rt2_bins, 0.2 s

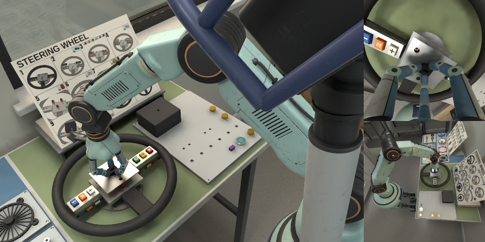R 492 198 89, 1 -3 -100, -8 -100 3, 19, tips 0 -15 145, 16 10 146, -16 9 146. Base. Camera -84 494 823, 51 -53 -68, -75 -66 -5

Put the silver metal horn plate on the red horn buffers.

0 128 128 128 128 128 128 248 128 128 128 128 128 128 128 128 128 128 128 128
